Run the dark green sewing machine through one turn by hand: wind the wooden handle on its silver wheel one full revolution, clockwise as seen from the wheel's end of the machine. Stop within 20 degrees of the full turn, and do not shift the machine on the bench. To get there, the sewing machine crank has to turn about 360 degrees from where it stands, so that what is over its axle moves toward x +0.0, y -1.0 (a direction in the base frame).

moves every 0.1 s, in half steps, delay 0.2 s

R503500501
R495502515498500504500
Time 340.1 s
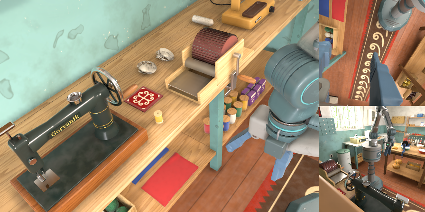C543 R545634335499600500576501435090e612506357

R480506536494502509500
R465512564489504516500
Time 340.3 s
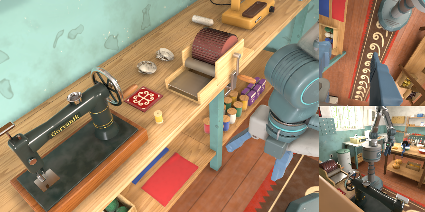C543 R545634336499600500576501435090e612505357

R449514588485504521500
R441516603484504524500
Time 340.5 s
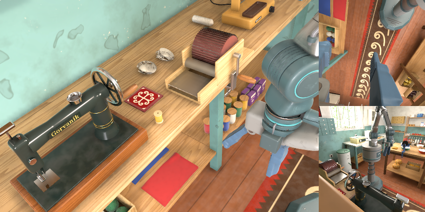C543 R541635341494600496575502434090e611505360

R439516606483506525465
R438516605483506525500
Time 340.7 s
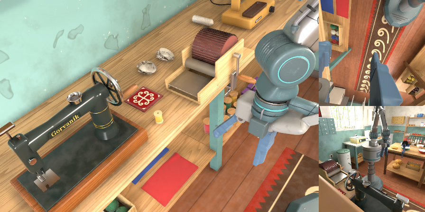C543 R534637354485598489574504433086e610506366

R440516604483506525500
R438516605483504525500
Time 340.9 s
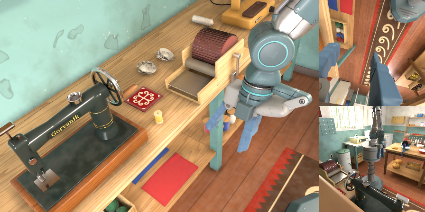C543 R527638364477596483572506431055e607507372

R438514605483504525500
R438514605484506527500
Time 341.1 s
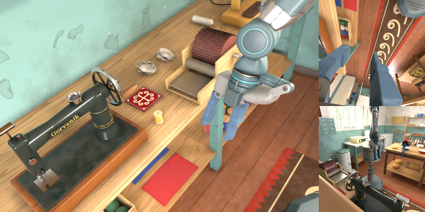C543 R521640375469592477571507430055e604509378

R440514604483506525500
R440514604481504526500
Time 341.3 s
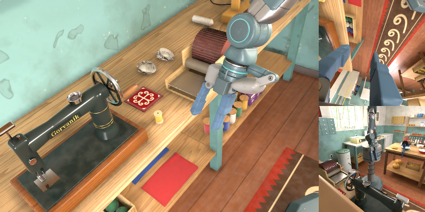C543 R516641383463589474570508429055e601512386

R440512604481504526500
R441514605481504526500
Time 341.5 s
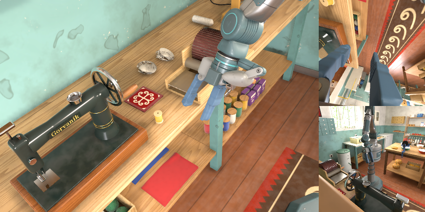C543 R510642393456584469568508427055e597517393

R440512604480504524500
R440514604480504524500
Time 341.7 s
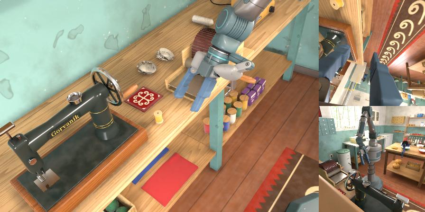C543 R504643404449578464566509426055e594522402

R440512604480504524500
R443512604480504524500
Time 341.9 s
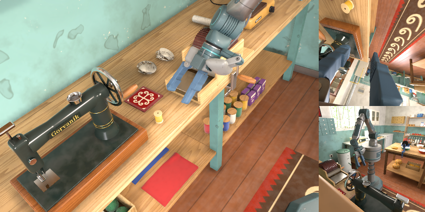C543 R498645414443571459565509424055e591529410

R443512604480504524500
R441512603480504524500
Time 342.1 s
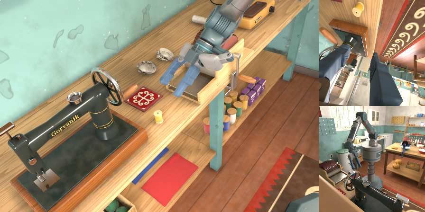C543 R492646425437563455563509423055e588538418

R441512603480504524500
R448510591480504522500
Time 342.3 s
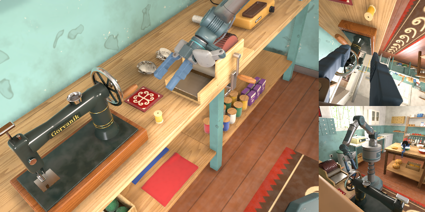C543 R486647435432555452562508422055e586548426

R458510573485504517500
R474506545491502513500
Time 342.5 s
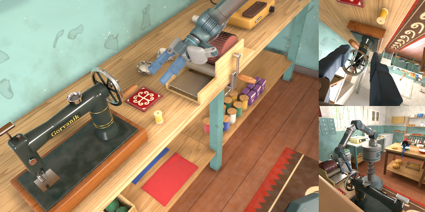C543 R480648445428547449561507421055e585559432

R490502518495502508500
R498500501
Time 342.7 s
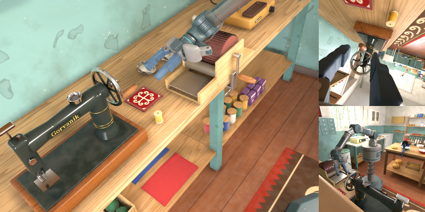C543 R476649452425541447560507420055e584567435

hold
hold
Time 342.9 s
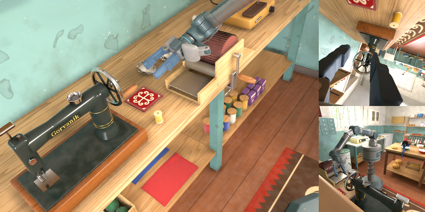C543 R476649451425540448559507420055e584568436

hold
hold
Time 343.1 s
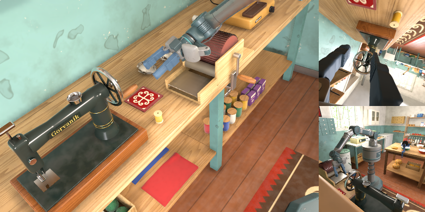C543 R476649451425540448559507420055e584568436

R502500496
hold
R502500496
hold
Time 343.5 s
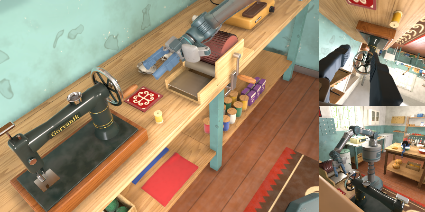C543 R476649451425540448559507420055e584568436

hold
R497504495
R471514476499500498500
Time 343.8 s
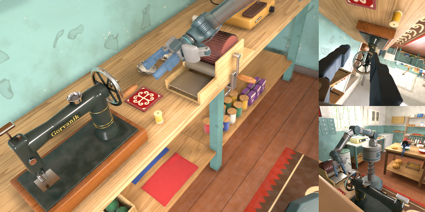C543 R476649451425540448559507420055e584568435

R440526453498502497500
R419534442
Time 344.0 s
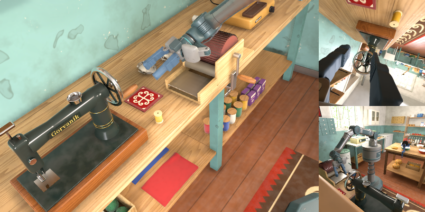C543 R474650450425540448559506420055e583569435

R418536445500502500493
R432532460
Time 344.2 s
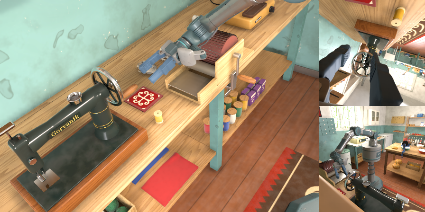C543 R468652445425541448559505420055e578575431

R448524473498500501483
R468514490
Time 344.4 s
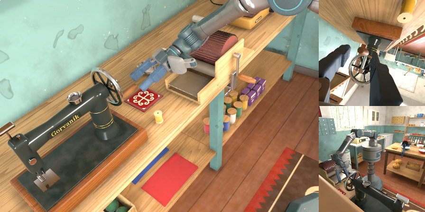C543 R460656440425541448559505419052e575582428

R481508496
R493502500501502502500
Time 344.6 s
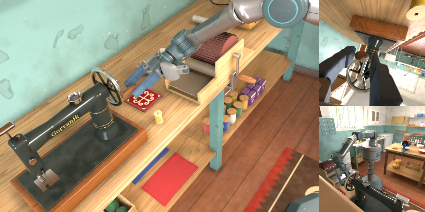C543 R455658438426541447559504420038e573588427

hold
hold
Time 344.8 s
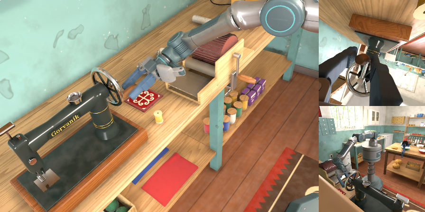C543 R453659438425540447559504420038e573590427

R503500501500500500485
hold
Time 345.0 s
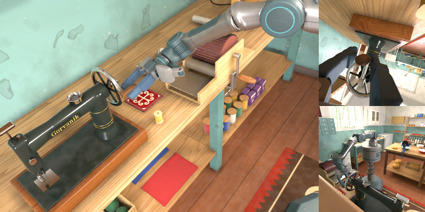C543 R453659438425541448559505419038e573589427

hold
hold
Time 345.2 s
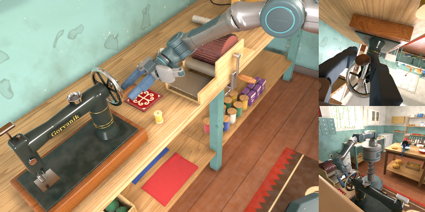C543 R453659438425541448559505419037e573590427

hold
hold
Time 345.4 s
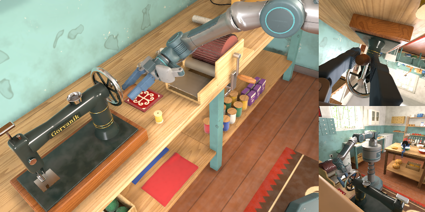C543 R453659438425541447559505420029e573590427

R504500500501502502493
R503500501501502502504
hold
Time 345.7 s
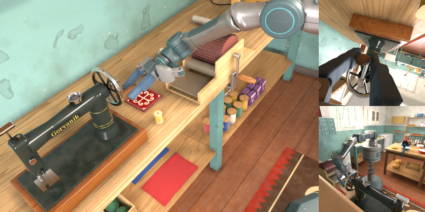C543 R453659438425540447560505420029e573590427

hold
hold
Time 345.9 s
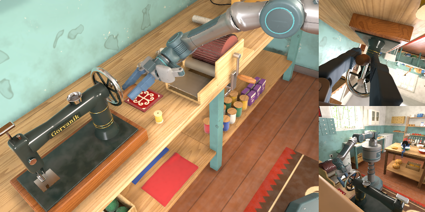C543 R453659438425540447560505420029e573590427

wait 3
R504498502
hold
hold
R516494492480502487500
R529486479457504473500
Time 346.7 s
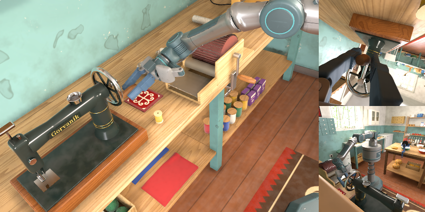C543 R453659438425540447560505420029e573590427

R543472466431508458500
R549456462415510447500
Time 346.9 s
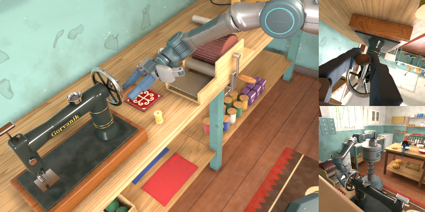C543 R455658436429540442559490420029e573591427

R546442464405512439500
R540432473403512436500
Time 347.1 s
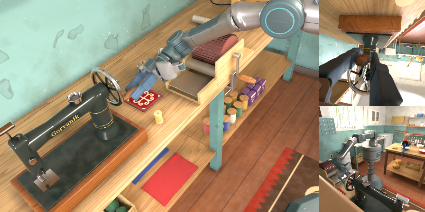C543 R459656433432537436555467423029e574590428

R529424482402514434500
R518418491402512434500
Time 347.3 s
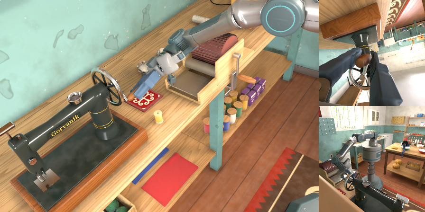C543 R464649428438527426536426443028e575589429

R507416503402514434504
R496416512401514432500
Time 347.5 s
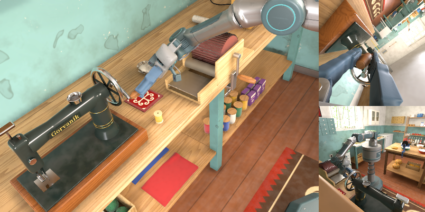C543 R465641427439516422513405470027e575589430

R484418524401514432500
R473426533403516431500
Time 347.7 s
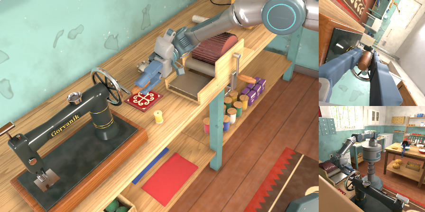C543 R465633427438504422489401503026e575589430

R463436542401516432500
R455446549400518435500
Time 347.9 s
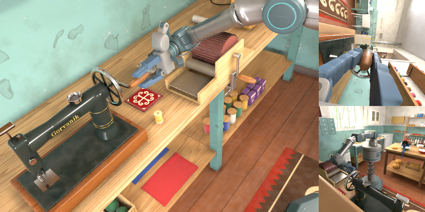C543 R463626430434495425466413535027e576589430

R450464555398518439500
R444478558399522440500
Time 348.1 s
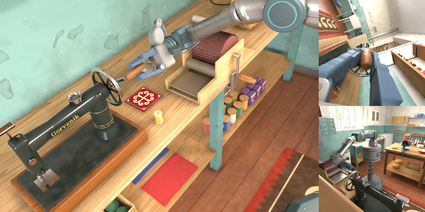C543 R460622433430489430454432557028e576589430

R443496559400524445500
R442512558400526449490
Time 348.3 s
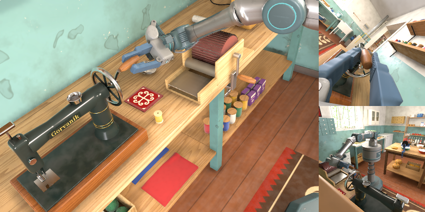C543 R454618439423483438446466577030e575591430

R444528554402528453490
R447540547405528453500
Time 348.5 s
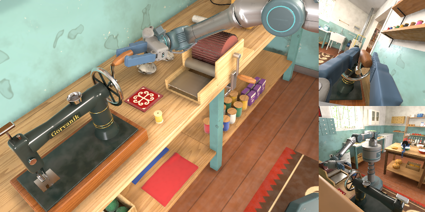C543 R447618446415480452449513585033e575593429

R453552539410528455490
R461562532417526458500
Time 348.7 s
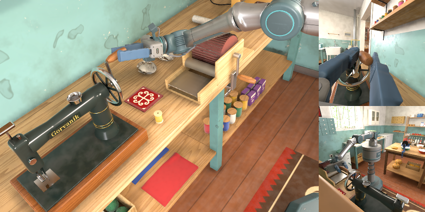C543 R444621450410481461457539581034e574594428

R471568521424522458500
R479576511430518459500
